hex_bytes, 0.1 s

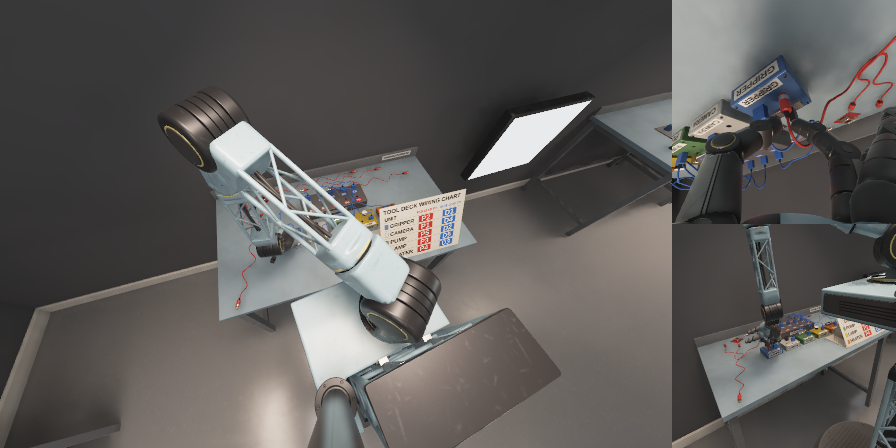R -237 944 521, -1 81 58, -93 -23 30, 11, tips 0 -14 174, 30 123 158, 0 20 176, -30 123 158. Camera 1890, 0 85 53, 100 0 0

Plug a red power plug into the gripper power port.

80181F7FC8748247ECE1D800800800800800800800800800800800800
